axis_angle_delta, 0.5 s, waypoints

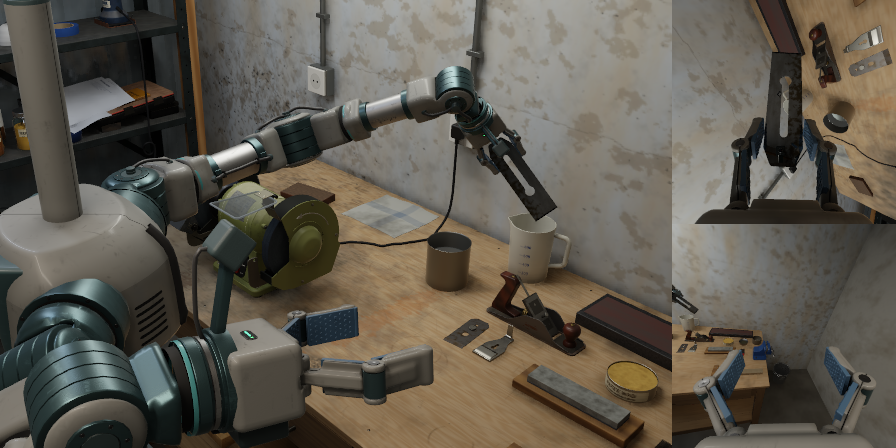R 384 -468 692, 90 43 -7, 43 -87 26, 96. L 701 475 453, 57 35 -74, -78 -3 -62, 50. Base. Camera 333 -936 1028, 2 89 -45, 100 -2 0

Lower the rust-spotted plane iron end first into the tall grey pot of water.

right position: 0.0 0.0 0.0
left position: 0.0 0.0 0.1; rotation: -0.46 -0.89 -0.01 0.1; gripper: 4.0
base: 0.0 0.0 0.0
